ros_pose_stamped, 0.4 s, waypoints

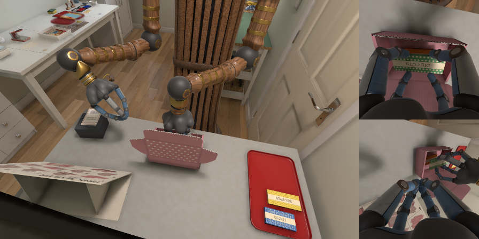R 495 -276 189, 13 62 -77, 61 56 55, 0, tips 0 -9 180, 8 1 179, -2 9 180, -10 -1 179. L 501 -32 100, 4 1 -100, -80 60 -3, 77, tips 0 50 178, 49 1 178, -1 -47 178, -51 -2 178. Base. Camera 948 48 751, -65 -11 -75, -20 98 3
right_pose: {position: {x: 0.4948, y: -0.2763, z: 0.1895}, orientation: {x: -0.329, y: -0.883, z: -0.332, w: 0.049}}
right_gripper: {position: 0.0000}
right_thumb: {thumb_x: 0.0000, thumb_y: -0.0086, thumb_z: 0.1802}
right_index: {index_x: 0.0080, index_y: 0.0012, index_z: 0.1794}
right_middle: {middle_x: -0.0021, middle_y: 0.0090, middle_z: 0.1800}
right_ring: {ring_x: -0.0103, ring_y: -0.0010, ring_z: 0.1786}
left_pose: {position: {x: 0.5012, y: -0.0323, z: 0.0997}, orientation: {x: -0.447, y: 0.894, z: -0.005, w: 0.019}}
left_gripper: {position: 0.0767}
left_thumb: {thumb_x: 0.0000, thumb_y: 0.0497, thumb_z: 0.1784}
left_index: {index_x: 0.0485, index_y: 0.0006, index_z: 0.1781}
left_middle: {middle_x: -0.0009, middle_y: -0.0466, middle_z: 0.1781}
left_ring: {ring_x: -0.0509, ring_y: -0.0016, ring_z: 0.1779}
base: {forward: 0.0000, left: 0.0000, turn_left: 0.000}

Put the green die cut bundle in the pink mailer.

right_pose: {position: {x: 0.4958, y: -0.2764, z: 0.1890}, orientation: {x: -0.329, y: -0.883, z: -0.332, w: 0.049}}
right_thumb: {thumb_x: 0.0000, thumb_y: 0.0241, thumb_z: 0.1557}
right_index: {index_x: -0.0345, index_y: -0.0001, index_z: 0.1437}
right_middle: {middle_x: 0.0000, middle_y: -0.0349, middle_z: 0.1435}
right_ring: {ring_x: 0.0304, ring_y: -0.0003, ring_z: 0.1445}
left_pose: {position: {x: 0.5120, y: -0.0343, z: 0.0400}, orientation: {x: -0.447, y: 0.895, z: 0.001, w: -0.002}}
left_gripper: {position: 0.0615}
left_thumb: {thumb_x: 0.0000, thumb_y: 0.0445, thumb_z: 0.1770}
left_index: {index_x: 0.0466, index_y: -0.0005, index_z: 0.1777}
left_middle: {middle_x: 0.0007, middle_y: -0.0454, middle_z: 0.1778}
left_ring: {ring_x: -0.0429, ring_y: 0.0048, ring_z: 0.1755}
base: {forward: 0.0000, left: -0.0001, turn_left: 0.000}
